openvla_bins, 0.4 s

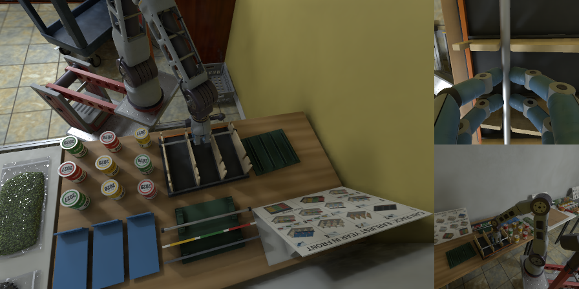R -71 -29 788, -10 45 89, 29 87 -41, 5, tips 18 -11 146, 18 10 146, -18 10 146, -18 -11 146. Base. Camera 1561, 12 -46 -88

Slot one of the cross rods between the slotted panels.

125 138 147 128 128 128 0 128 122 130 128 135 132 128 137 133 128 119 132 128 128 128
